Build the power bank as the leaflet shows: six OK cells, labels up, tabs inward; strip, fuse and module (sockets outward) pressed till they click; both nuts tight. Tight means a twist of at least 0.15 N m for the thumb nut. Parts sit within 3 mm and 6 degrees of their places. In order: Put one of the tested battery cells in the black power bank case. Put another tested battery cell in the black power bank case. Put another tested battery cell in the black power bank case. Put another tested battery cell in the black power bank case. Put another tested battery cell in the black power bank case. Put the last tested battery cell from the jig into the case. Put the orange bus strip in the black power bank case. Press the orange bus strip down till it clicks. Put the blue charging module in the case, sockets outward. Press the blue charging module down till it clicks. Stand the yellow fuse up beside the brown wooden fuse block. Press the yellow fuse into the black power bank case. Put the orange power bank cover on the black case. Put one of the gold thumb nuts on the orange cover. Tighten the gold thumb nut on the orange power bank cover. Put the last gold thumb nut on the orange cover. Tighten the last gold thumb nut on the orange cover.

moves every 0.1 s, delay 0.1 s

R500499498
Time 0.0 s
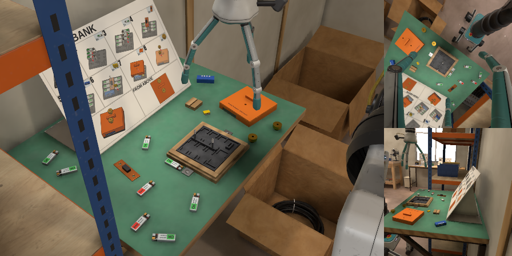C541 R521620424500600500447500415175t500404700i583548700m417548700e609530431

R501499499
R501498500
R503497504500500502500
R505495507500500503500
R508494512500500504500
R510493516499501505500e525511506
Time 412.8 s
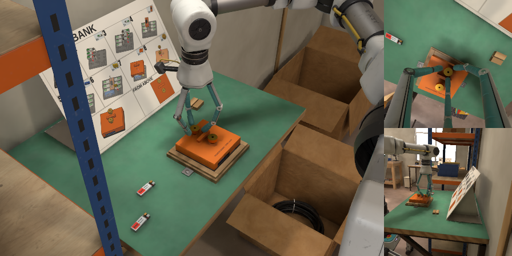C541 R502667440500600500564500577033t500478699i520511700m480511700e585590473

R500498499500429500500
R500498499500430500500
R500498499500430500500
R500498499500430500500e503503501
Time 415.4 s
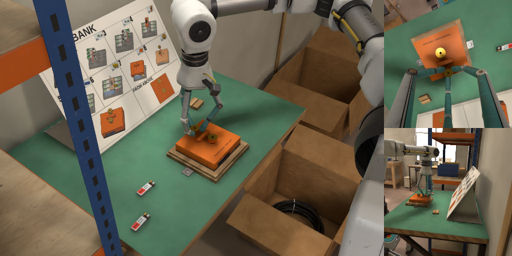C541 R503668441500600500400500497019t500485699i514507699m487508699e585594473

R499499498500529500500m516490494
R499499498500538500500e502496500
R500499499500545500500t500508498i487497496m510492496
R500499499500550500500t500510497i486496495m512491495
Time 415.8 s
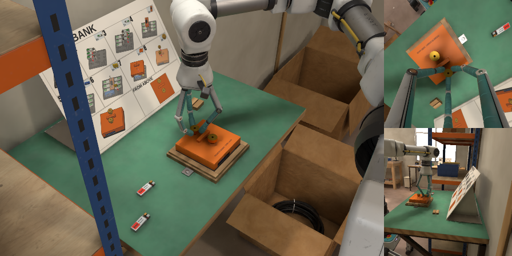C541 R502668440500600500405500530019t500485699i514506699m487509699e584594473

R500499499500551500500t500511496i484495494m514490494
R500499499501552500500t500509497i487497496m511492496
R501499499501553500500
R501499499501553500500e502499500
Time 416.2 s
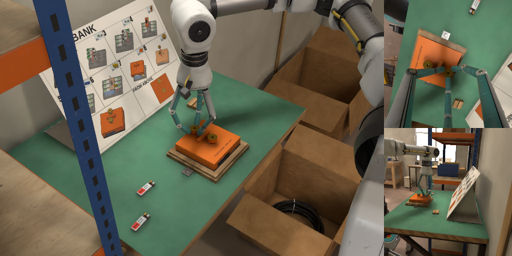C541 R502668440500600500434500575019t500484699i514507699m486508699e584593473

R501499499500553500500t500510497i486496495m513491495
R500499499500553500500t500509498i487497496m511492496
R500499499500553500500e502498500
R500499499500553500500
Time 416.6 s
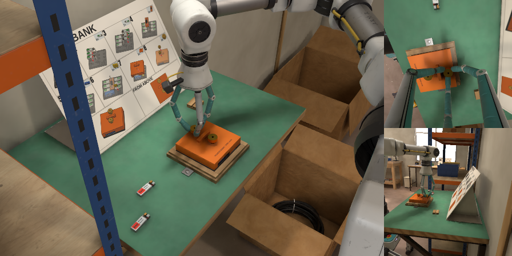C541 R502668440500600500479500598019t500484699i514508699m486508699e585592473

R500499499500548500500
R500499499500541500500
R500499499500529500500
R500499499500517500500
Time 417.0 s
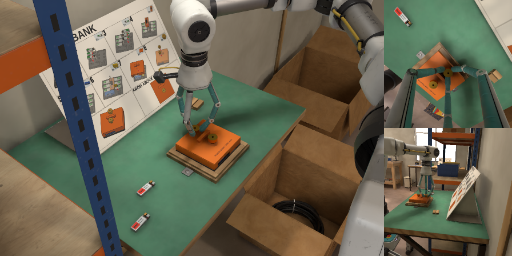C541 R502668440500600500536500593019t500484699i514508699m486508699e584592473

Rt500509497i487495496m513492495
hold
hold
Rt500510497i486494495m514491494
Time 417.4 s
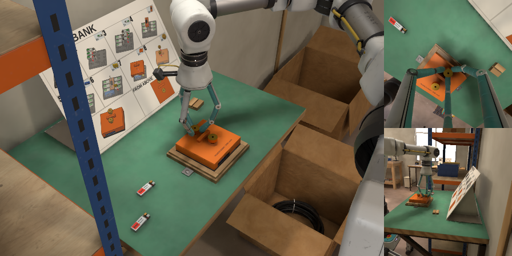C541 R502668440500600500545500589019t500485699i513508699m486508699e584592473

hold
R501499498501504500500t500511497m515491494
R501498498501509500500i485494495
R501499499501518500500m516491494e502498500
R501499499500527500500t500511496i484493494m516490494
R501499499500534500500
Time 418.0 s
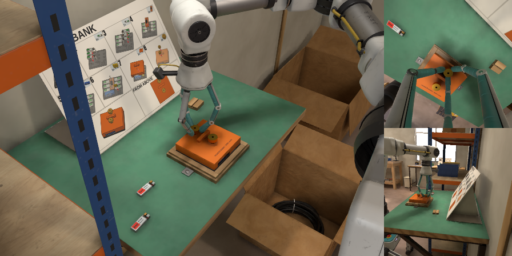C541 R502668440500600500552500585019t500485699i514508699m486508699e584591473

R501499499500538500500i484494494
R501499498500539500500
R501499498500540500500t500508497i487497496m511492495e502498500
R501499498500537500500
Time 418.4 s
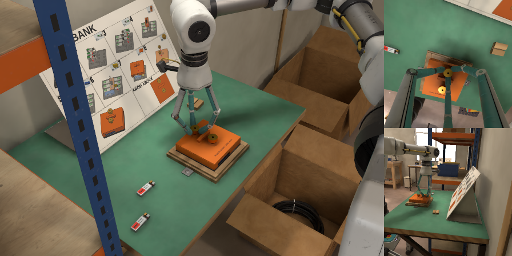C541 R502668440500600500577500564019t500485699i514507699m486508699e585591473

R500498498500531500500t500508498
R500498498500522500500
hold
hold
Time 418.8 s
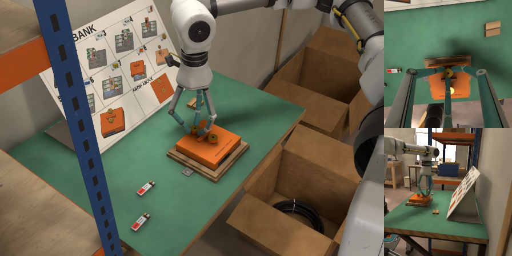C541 R502668440500600500595500530019t500484699i514508699m486508699e585590473

R500499499501502500500
hold
hold
hold
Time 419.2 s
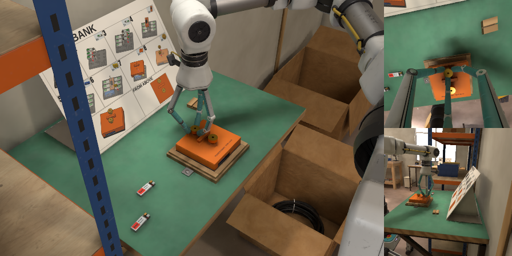C541 R502668440500600500597500522019t500485699i513508699m485508699e584590473

R501498498500507500500t500509497i487495496m514492495
R501498498500514500500
R501498498500525500500
R501499498500533500500
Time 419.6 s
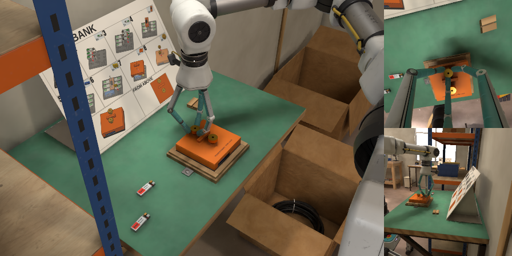C541 R502668440500600500599500517019t500485699i514508699m486508699e584590473

R500499498500539500500e502498500
R500499499500540500500t500508498i487497496m512491496
R500498499500536500500
R500499498500529500500
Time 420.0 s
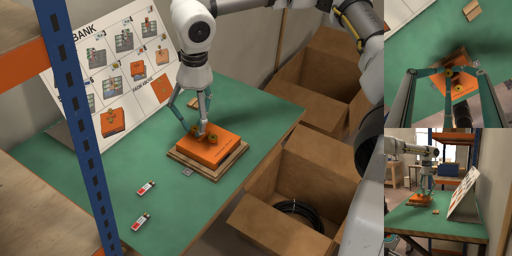C541 R502668440500600500599500485019t500485699i514508699m486509699e584589473

R500499498500519500500
hold
Ri486497496m512490495
Rt500510497i483496495m514489494
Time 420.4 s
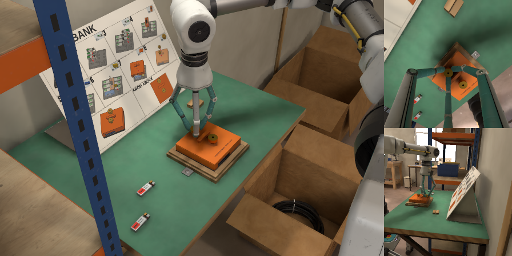C541 R502668440500600500590500456019t500485699i514508699m486509699e584589473

Rt500511496i481495493m515488493
Rt500512496m516487493
R500499499500501500500
R500498499500506500500
R500498499500514500500
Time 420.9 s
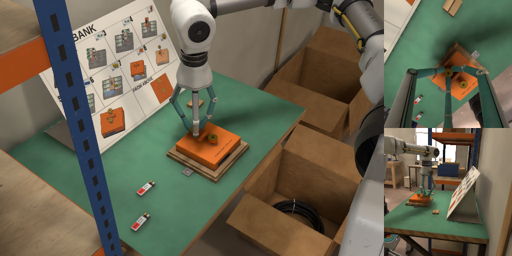C541 R502669440500600500589500454018t500485699i514507699m487509699e584589473

R501498499500524500500
R501499498501533500500e502498500
R501499498501539500500
R501498498501541500500i480496494
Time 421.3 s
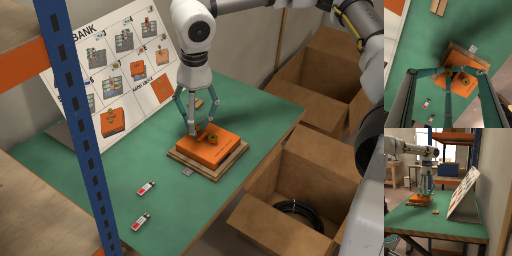C541 R502668440500600500574500433018t500485699i514507699m487509699e585589473

R501499498500536500500i480497494m516485493
R500499498500529500500
R500499498500519500500t500511497i479500494m514484493
hold
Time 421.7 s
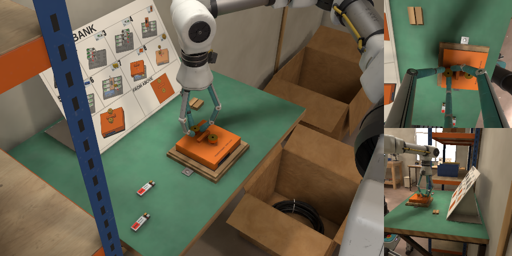C541 R502668440500600500544500410018t500485699i515505699m488510699e585589473

hold
Ri478502494m513482493
hold
hold
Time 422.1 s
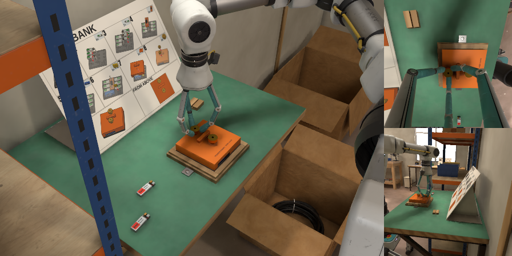C541 R502668440500600500539500408018t500485699i515505699m488510699e584589473

R500499498500503500500t500517494i470499489m521477488
R500499498500506500500t500519493i468498488m523475487
R500499498500511500500i467498488m523475486e502497500
R500498498500515500500i467499488
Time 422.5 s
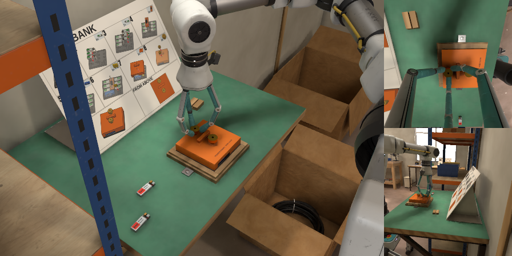C541 R502669440500600500536500407018t500486698i514505699m488510699e584589473

R500498498500517500500m521475487
R500499498500517500500i467500488m521474487
R500499498500513500500
hold
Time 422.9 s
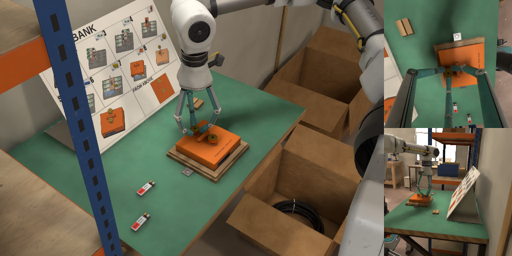C541 R502669440500600500521500402017t500486698i514505699m488510699e584587472

hold
Ri466502488m521473487
hold
Rm520472487
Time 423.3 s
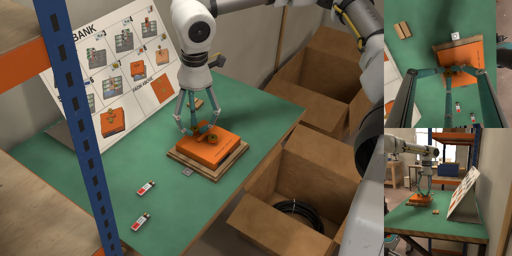C541 R502669440500600500516500401018t500486698i514506699m487510699e584587472

Rt500514495i477495492m518484491
Rt500505499i491500498m506493498
Rt500499500i500501500m499500500
Rt500499500i501502500m498500500
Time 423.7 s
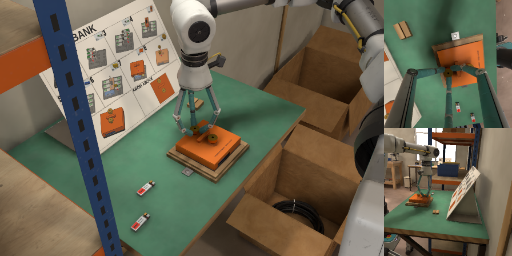C541 R502669440500600500516500401018t500485699i515505699m488510699e584587472

Rt500499500m498500500
Rt500498500i501502500m498501500
Rt500495500i503504500m496502500
Rt500495500i504506500m496501500
Ri504508501m497500500
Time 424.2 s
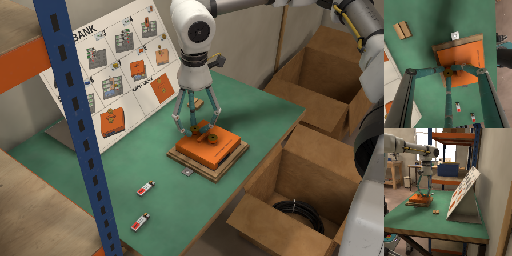C541 R502669440500600500516500401025t500481699i517505699m484512699e584587472

Ri504508501m498499500
R501499498t500499501i504508502
R501497498i504508502
R501495498i505508502
R501493498i505508503
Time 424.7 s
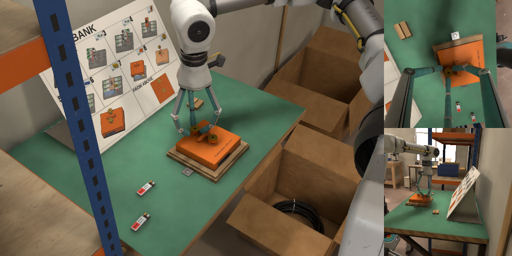C541 R502668440500600500516500401031t500477700i518510698m481512699e584587472

R501490499i506507502
R501487499i505505502
R500485499i501498500
Ri497495499
